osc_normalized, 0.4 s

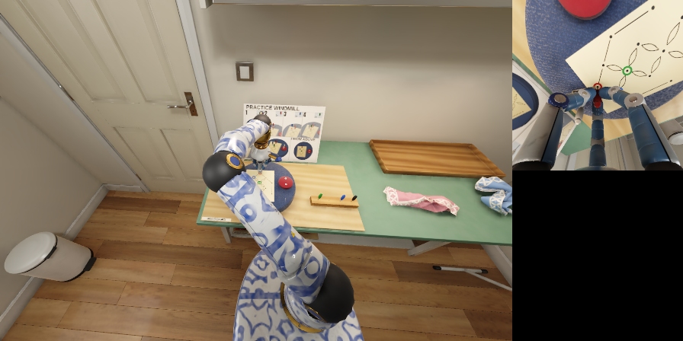R 566 129 898, 0 0 -100, -41 91 0, 8, tips 0 -12 146, 10 5 147, -11 7 146. Base. Head 0 50. Camera 17 151 1540, 64 0 -77, 0 -100 0

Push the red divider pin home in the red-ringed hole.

[0.002, 0.002, 0.011, 0.000, 0.000, 0.000, 1.00, 0.000, 0.000, 0.000, 0.000, 0.000, 0.000, 0.000, 0.000, 0.000, 0.000, 0.000, 0.000, 0.000, 0.000]
